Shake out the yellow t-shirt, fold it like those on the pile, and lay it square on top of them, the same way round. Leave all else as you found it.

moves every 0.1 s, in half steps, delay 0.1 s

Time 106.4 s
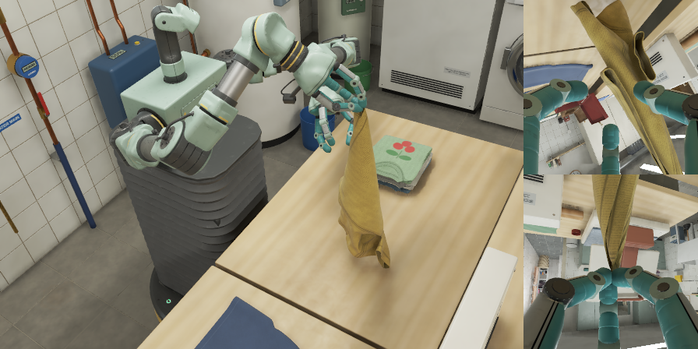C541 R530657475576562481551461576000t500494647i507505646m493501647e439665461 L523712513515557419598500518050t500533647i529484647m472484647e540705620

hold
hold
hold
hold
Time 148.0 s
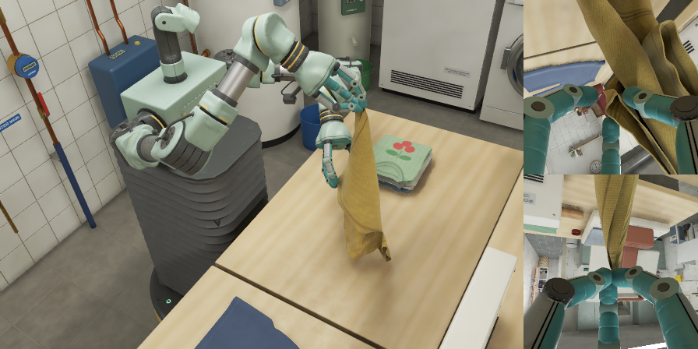C541 R530657475576562481551461576000t500494647i506505646m493501647e439666461 L522724491503556417600499503028t500522646i519489646m481489646e539715603

hold
hold
hold
hold
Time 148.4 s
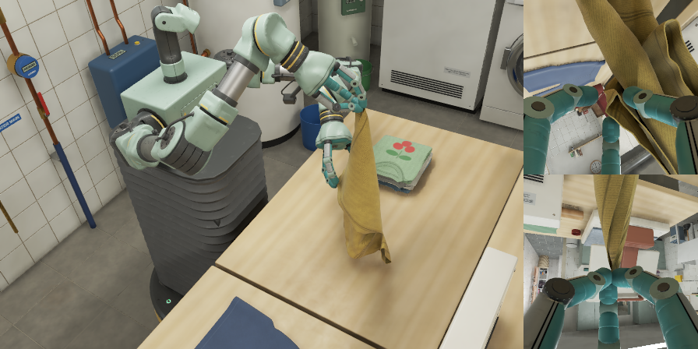C541 R530657475576562481551461576000t500494647i506505646m493501647e439666461 L522724491503556417600499503028t500522646i519489646m481489646e539715603

hold
hold
hold
hold
hold
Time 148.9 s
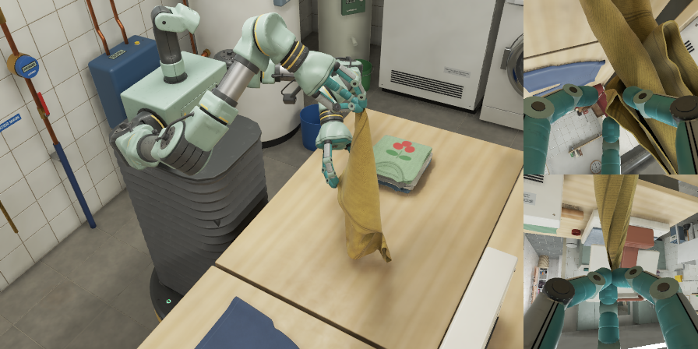C541 R530657475576562481551461576000t500494647i506505646m493501647e439666461 L522724491503556417600499503028t500522646i519489646m481489646e539715603

hold
hold
hold
hold
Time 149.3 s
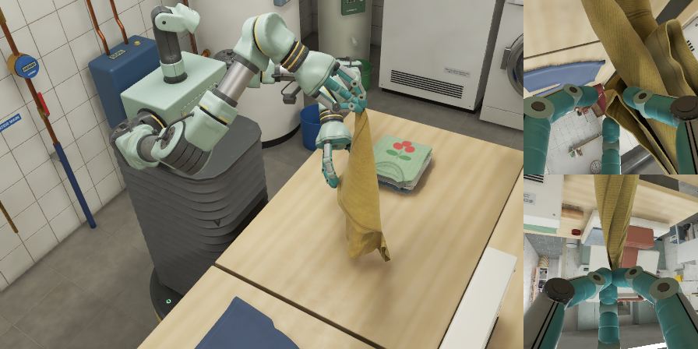C541 R530657475576562481551461576000t500494647i506505646m493501647e439666461 L522724491503556417600499503028t500522646i519489646m481489646e539715603

Lt500496500i496502500m504502500
hold
Lt500496500i496502500m504502500
Lt500496500i496502500m504502500
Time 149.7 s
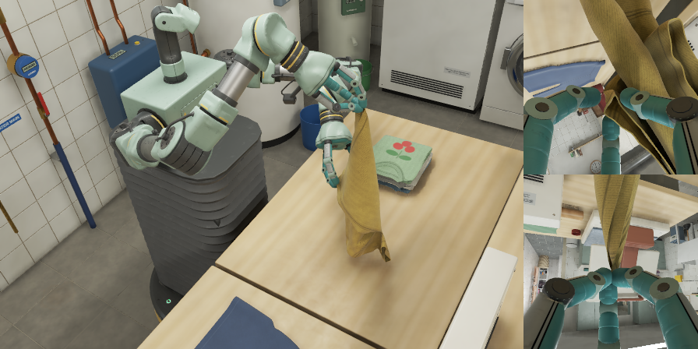C541 R530657475576562481551461576000t500494647i506505646m493501647e439666461 L522724491503556417600499503022t500518646i516490646m484491646e539715603

Lt500496500i496502500m504502500
Lt500496500i496503500m504502500
Lt500496500i496503500m504502500
Lt500496500i496503500m504502500
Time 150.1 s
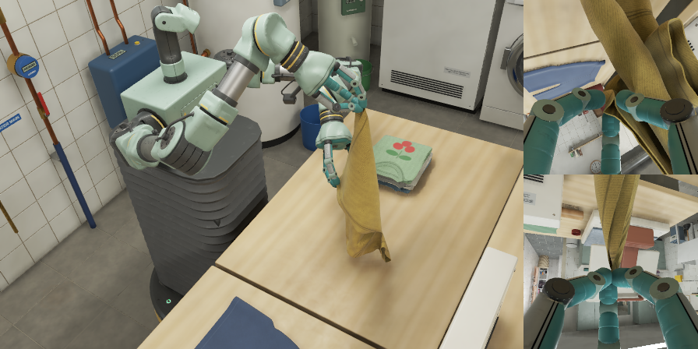C541 R530657475576562481551461576000t500494647i506505646m493501647e439666461 L522724491503556417600499503012t500514646i512493647m488493647e539715603

Lt500496500i495502500m504502500
Lt500496500i495502500m504503500
Lt500495500i495503500m505503500
Lt500495500i494503499m506503499
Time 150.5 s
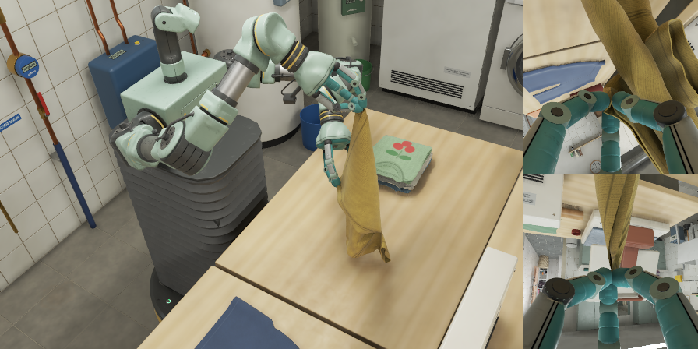C541 R530657475576562481551461576000t500494647i506505646m493501647e439666461 L522724491503556417600499503004t500510647i508495648m491495648e539715603

Lt500493499i493504499m507504499
Lt500497498i496503498m504502498
Lt500486492i482510489m518510489
Lt500476485i471517477m529517477
Lt500470480i465520468m535520468
Lm535520469
Li466520469
L496492505502498501500
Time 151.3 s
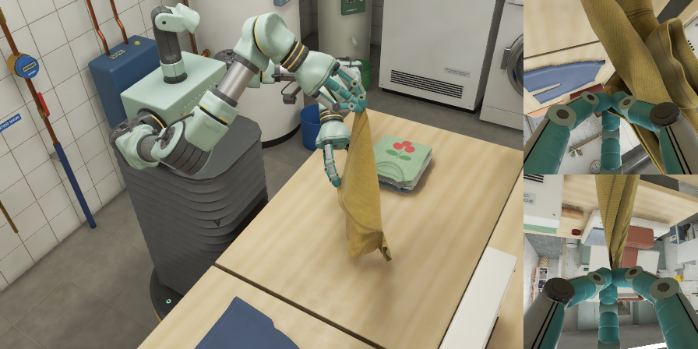C541 R530657475576562481551461576000t500494647i506505646m493501647e439666461 L522724491503556417600499503001t500509648i506496648m492496648e539715603

L493486512502494501500
L490478520502488501500
L488476525504484500500
L486472529504482500500
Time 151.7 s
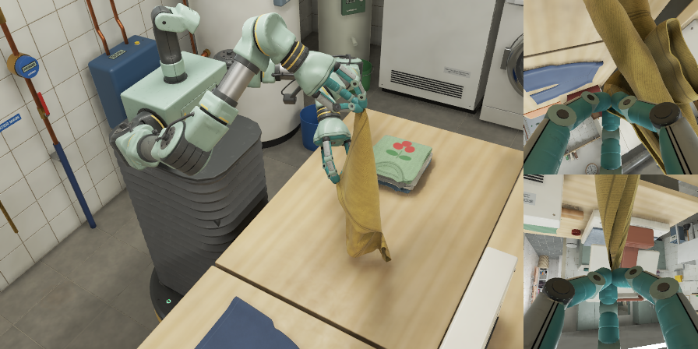C541 R530657475576562481551461576000t500494647i506505646m493501647e439666461 L521721494508557418600500509001t500509648i507496648m492496648e540712604

L485472531506482500500
L487472531506482502500
L488472530506482500500
L489476526504484500500
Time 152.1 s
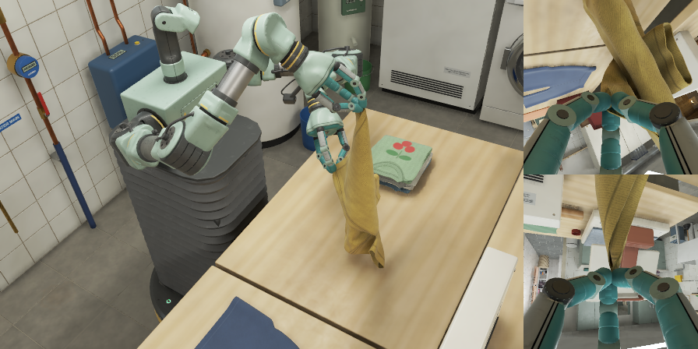C541 R530657475576562481551461576000t500494647i506505646m493501647e439666461 L520718499515559421598500519001t500509648i506496648m492496648e540707604

L489478521504486500500
L491486516502490501500
hold
hold
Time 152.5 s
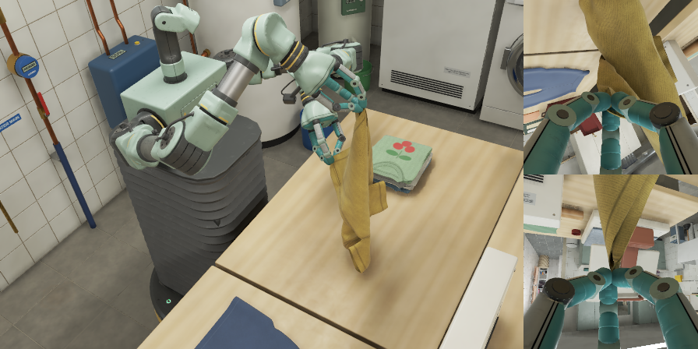C541 R530657475576562481551461576000t500494647i506505646m493501647e439666461 L519714502521561424596500527001t500509648i506496648m492496648e540701604

hold
hold
hold
hold
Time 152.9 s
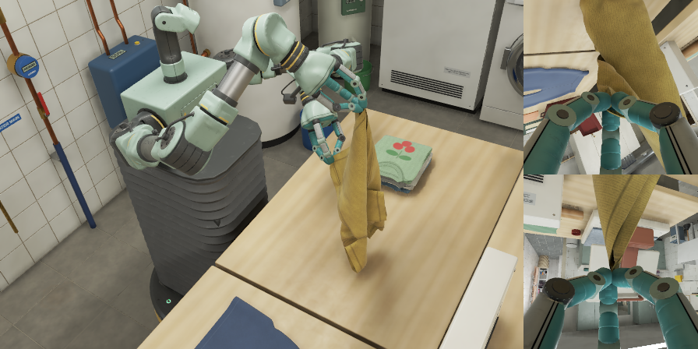C541 R530657475576562481551461576000t500494647i506505646m493501647e439666461 L519715503521561424596500527001t500509648i506496648m492496648e540701604

hold
Lm534520470
hold
hold
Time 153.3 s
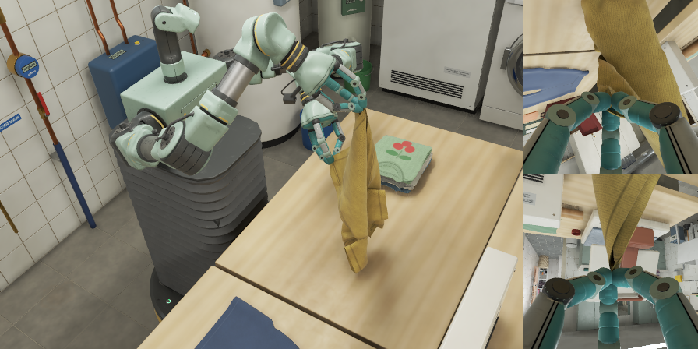C541 R530657475576562481551461576000t500494647i506505646m493501647e439666461 L519714502521561424596500527001t500509648i506496648m492496648e540701604

hold
hold
hold
hold
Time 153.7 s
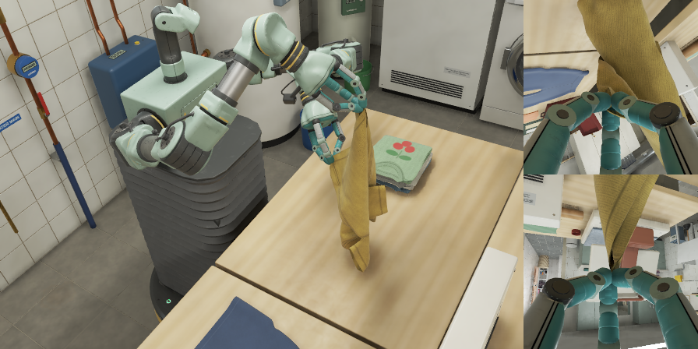C541 R530657475576562481551461576000t500494647i506505646m493501647e439666461 L519714502521561424596500527001t500509648i506496648m492496648e540701604

hold
hold
hold
hold
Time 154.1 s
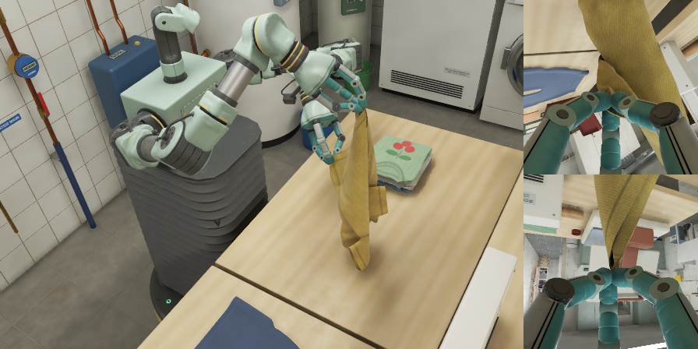C541 R530657475576562481551461576000t500494647i506505646m493501647e439666461 L519714502521561424596500527001t500509648i506496648m492496648e540701604

hold
hold
hold
hold
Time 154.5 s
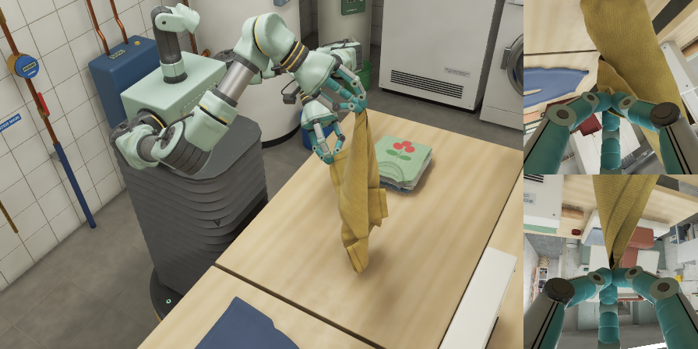C541 R530657475576562481551461576000t500494647i506505646m493501647e439666461 L519714502521561424596500527001t500509648i506496648m492496648e540701604

hold
hold
hold
hold
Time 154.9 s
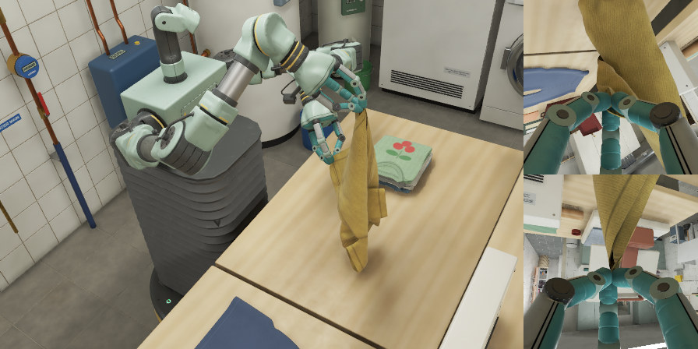C541 R530657475576562481551461576000t500494647i506505646m493501647e439666461 L519714502521561424596500527001t500509648i506496648m492496648e540701604

hold
hold
hold
hold
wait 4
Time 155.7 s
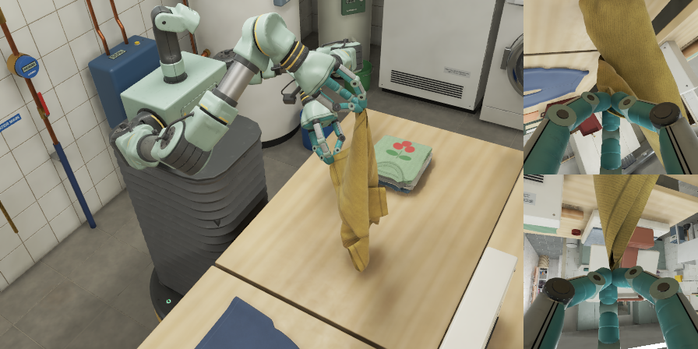C541 R530657475576562481551461576000t500494647i506505646m493501647e439666461 L519714502521561424596500527001t500509648i506496648m492496648e540701604

hold
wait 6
R498498504505504498500 L493496506502498501500
R500498504510508496500 L489492511
R504500506515510495500 L484490517504496502500
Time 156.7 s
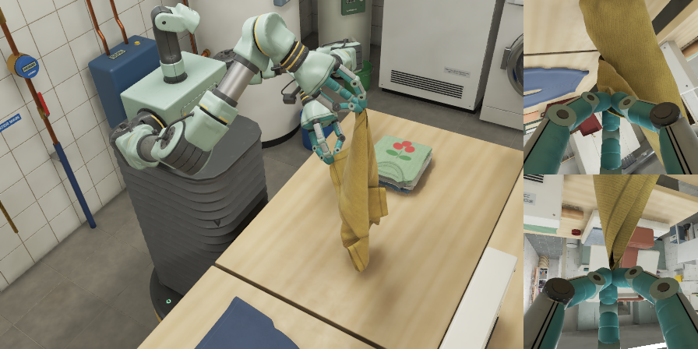C541 R530657475576562481552459575000t500494647i506505646m493501647e439666461 L518714503522561424596500527001t500509648i506496648m492496648e540700604

R505498504517512494500 L484488519504496502500
R506500507520514493500 L483486521504494502500
R506500507520514493500 L483486521504494502500
R506500507522516494500 L482484523504492502500
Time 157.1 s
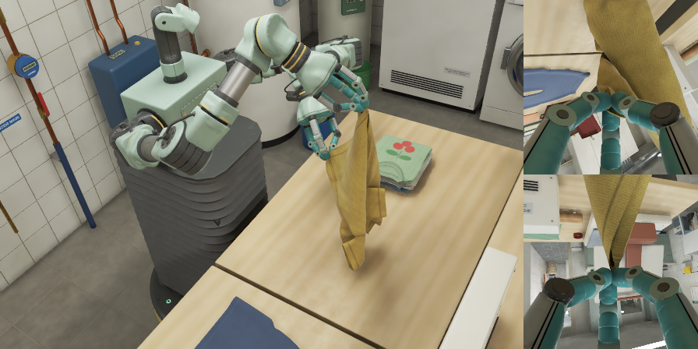C541 R532657476577562482555451567000t500494647i507505646m493501647e439666461 L516713506523563426596500530001t500509648i506496648m492496648e539698605

R508500507525516493500 L480482522504494502500
R508500507525518491500 L479480524504492502500e495468502
R510500508527518492500 L479480524505492504500
R510500508527518492500 L479478526506492502500
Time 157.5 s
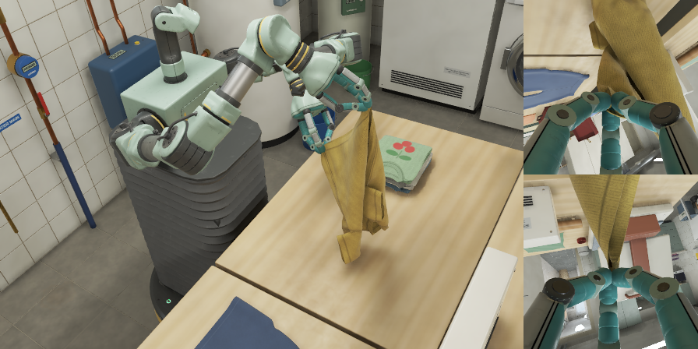C541 R533658477577561483559440553000t500494647i507505646m493501647e440666462 L513710510525565428594501534001t500509648i506496648m492496648e539693605

R510500508529518492500 L479476526506492502500
R510502508529520492500 L476470527506492502500
R511502509532520491500 L477468525505492504500
R511502511533520492500 L474466526507492505500
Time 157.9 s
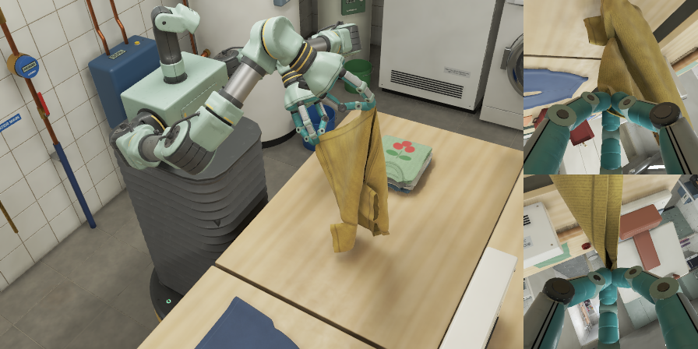C541 R536658478578560485561429534000t500494647i507505646m493501647e441666462 L510707515528567432592501539001t500509648i506496648m492496648e537686605

R513502512533522492500 L476468527506490502500
R511504511533522492500 L476466527506490502500
R511502511534522490500 L479466526506490502500
R511502511536522491500 L481462525507490505500
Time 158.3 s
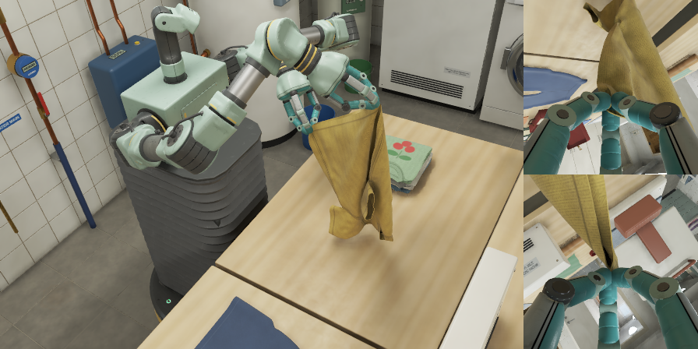C541 R538659480579559486561421510000t500494647i506504646m493501647e442667463 L506701519530570436590502544001t500509648i506496648m492496648e535679605

R513502510536522491500 L482462523507490505500
R513504510535522493500 L480460522507490503500
R511502509535520493500 L480460522507490503500
R511502509535520493500 L482456518506490502500
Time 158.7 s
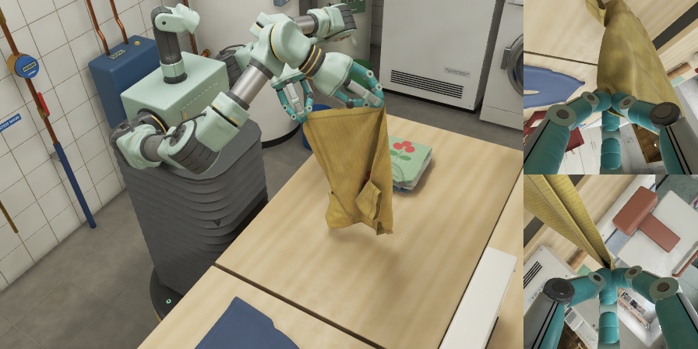C541 R541660482581558488556419484000t500494647i506504645m493501647e443667464 L503695524532574440587502550001t500509648i507496648m493496648e532671605

R513502510535520493500 L484454517506490502500
R513502512535520493500 L486452518506490502500
R513502512535522493500 L487454516505490504500
R511502511535520493500 L488454514505492504500
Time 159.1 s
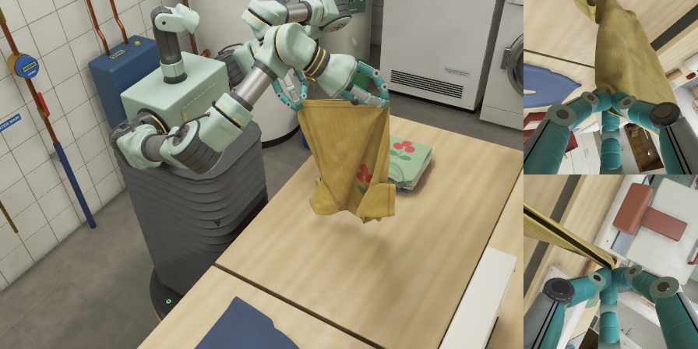C541 R544661483582557491549423460000t500494647i507504646m493502648e444668464 L500687527535576445583501555001t500509648i507496648m493496648e528663605

R511502509535520495500 L490454513506492502500
R510502508533518494500i471483476 L494452510506492502500
R509502510532518496500 L494454509506490502500
R509502510530518495500 L494456509506490502500
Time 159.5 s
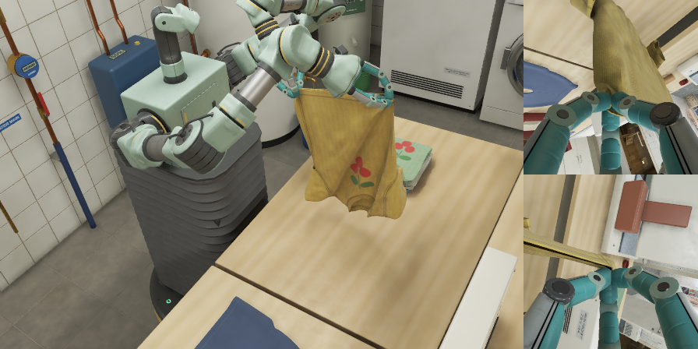C541 R547662485583556493540433438000t500494647i506504645m493501648e445669465 L499679530536579450580501559001t500509648i507496648m493496648e524656605

R511500511530518495500 L494458509506492502500
R511500509530516495500 L494460509504492502500
R510500508528514496500 L495462507504494502500
R510500508526514495500 L496464505504494502500
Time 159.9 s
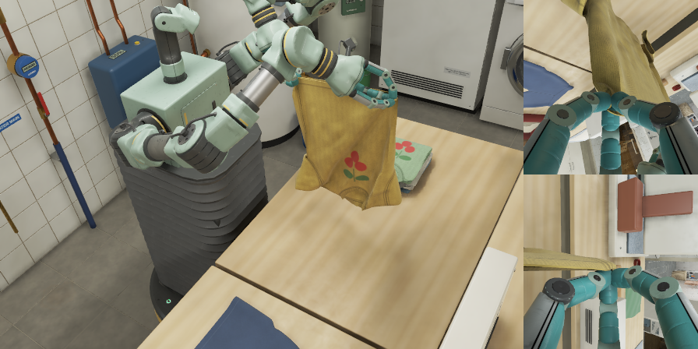C541 R549662487583555494531445422000t500494647i506504645m493501648e447669466 L499672531537581454577501564001t500509648i507496648m493496648e519650606

R508500507525514497500 L497464503503494503500
R506500507523512496500 L499466502503494503500
R504500506520512498500 L499470502504494502500
R502502505519510497500 L499474502504494502500
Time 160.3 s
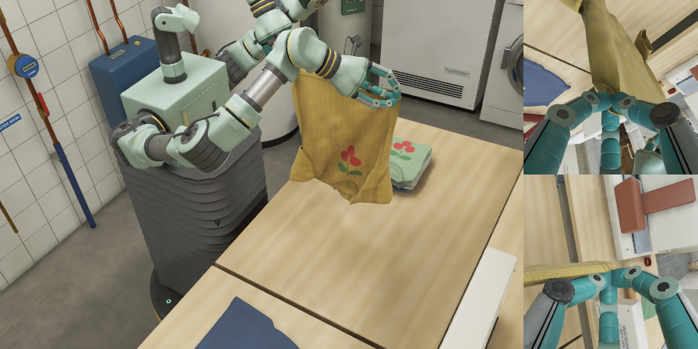C541 R551663488584554496523458412000t500494647i506504645m493501648e448669467 L499666532537583457575501567001t500509648i507496648m493496648e516646607

R502502505516508498500 L499476502
L499484502
R499498502504502500500 L499492502500498500500
L497496501
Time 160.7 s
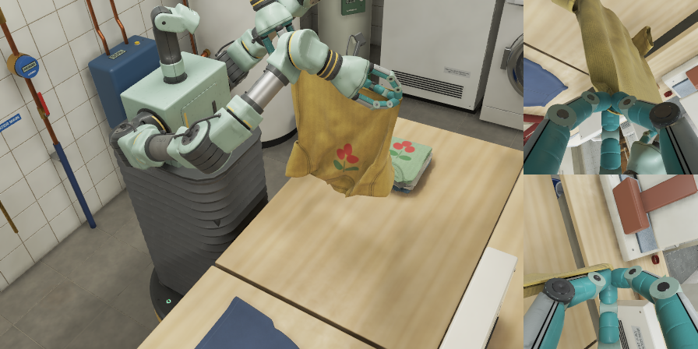C541 R552664489584554497518467407000t500494647i506504645m493501648e448670467 L499662532537584460573500568001t500509648i507496648m493496648e513643607

R497496501
hold
hold
hold
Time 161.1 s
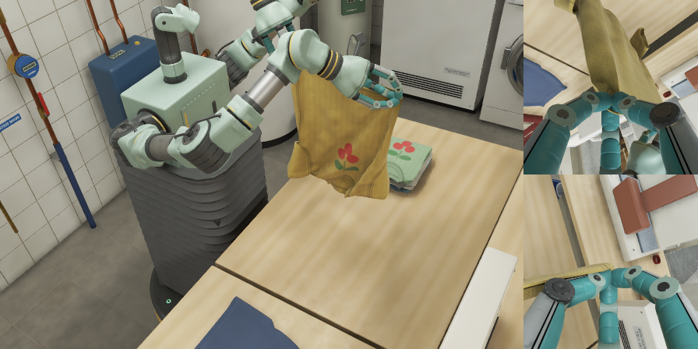C541 R552664489584554497518467407000t500494647i506504645m493501648e448670467 L499662532538584460572500569001t500509648i507496648m493496648e513643607

hold
R500496500
hold
hold
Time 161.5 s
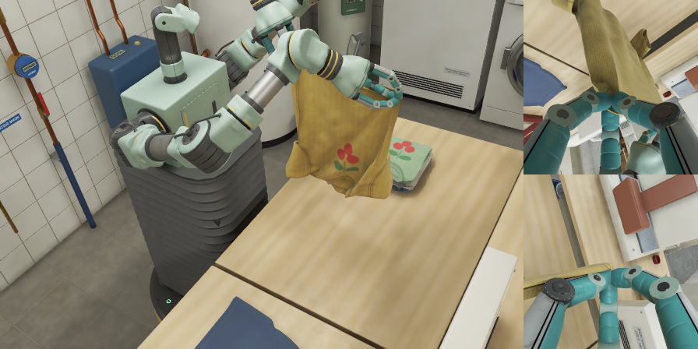C541 R552663489584554497518467407000t500494647i506504645m493501648e448670467 L499662532538584460572500569001t500509648i507496648m493496648e513643607

hold
hold
hold
hold
R497498501
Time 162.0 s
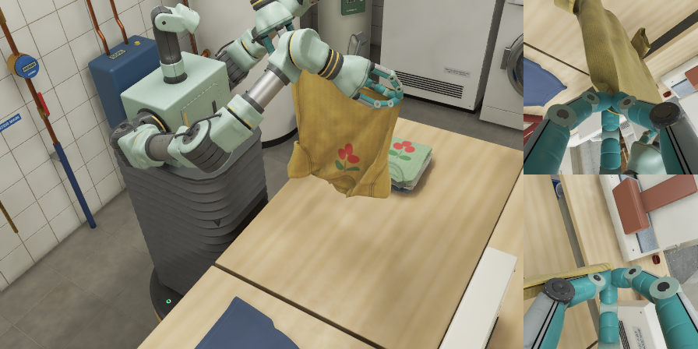C541 R552663489584554497518467407000t500494647i506504645m493501648e448670467 L499662532538584460572500569001t500509648i507496648m493496648e513643607

hold
hold
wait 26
R484488491 L493488486
R477472488 L492476477
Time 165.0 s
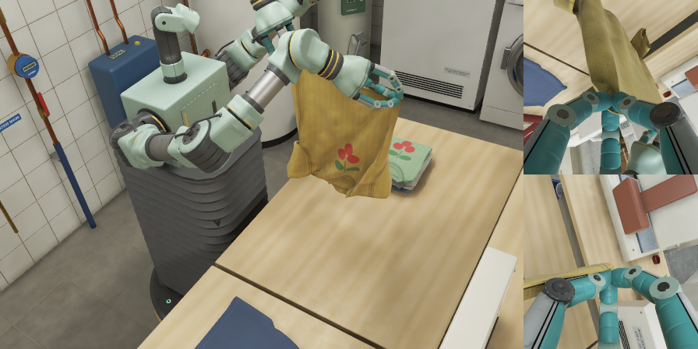C541 R552663489584554497518467407000t500494647i506504645m493501648e448670467 L499662531538584460572500569001t500509648i507496648m493496648e512643606

R493442508 L505448498
R519418538 L525420534501500498500
R543400565 L542400567
R533426552 L533428557
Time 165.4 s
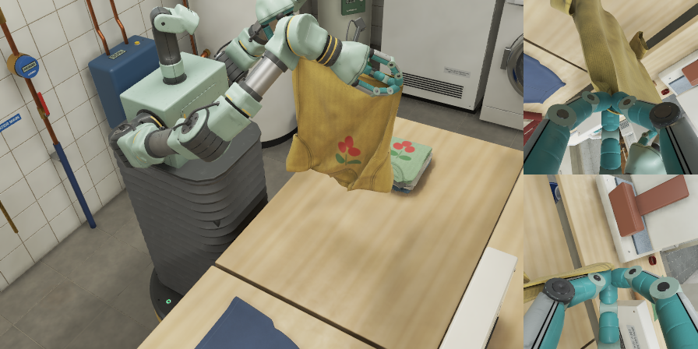C541 R552653490584554498518468407000t500494647i506504645m493501648e449665471 L501652532538584461572500569001t500509648i507496648m493496648e509639607

R498492504 L497494503
R462556446 L461556443
R443592408 L440590404
R447578418 L446578415
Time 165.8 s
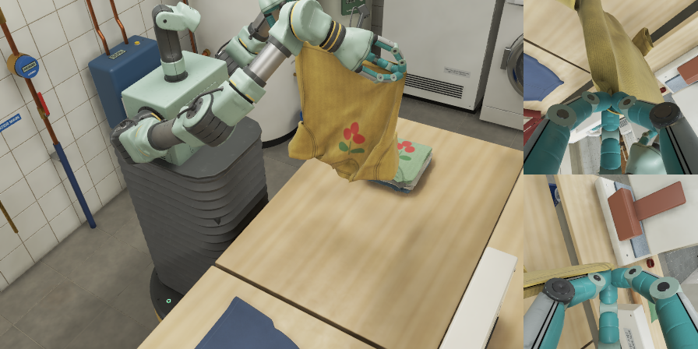C541 R552653491584554497518467407000t500494647i506504645m493501648e451662476 L501652533538583460572500569001t500509648i507496648m493496648e507637609

R483518482 L484516481
R525454551 L525452549
R550412594 L554410591
R557406599 L560406598
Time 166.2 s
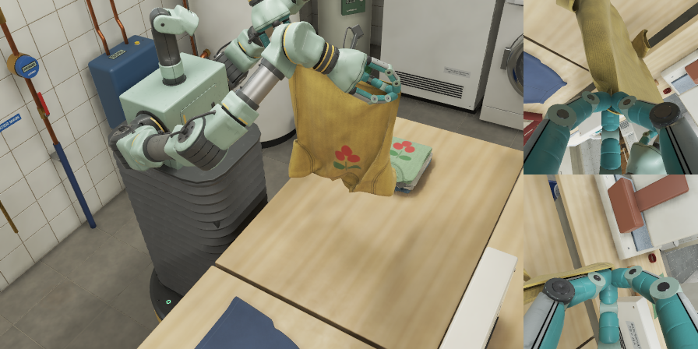C541 R552653490584554498518468407000t500494647i506504645m493501648e450663474 L501652531538584461572500569001t500509648i507496648m493496648e507638608

R528454548 L532450548
R487518479 L490512481
R454570427 L460562430
R440590409 L444580410
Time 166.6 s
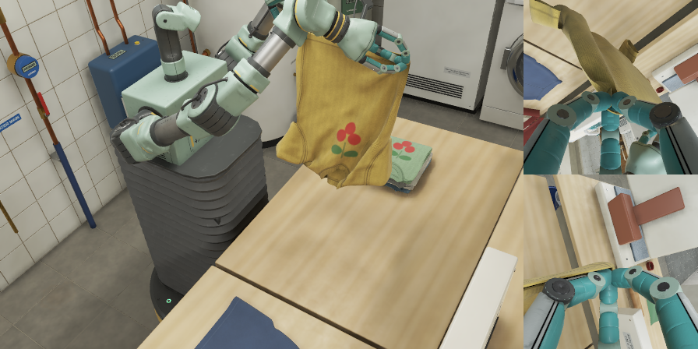C541 R554651493584554497518467407000t500494647i506504645m493501648e451663476 L503650534538584460572500569000t500509648i507496648m493496648e507637609

R445582428 L449574429
R477526486 L481522488
R515460543 L519466544
R543416580 L545426581
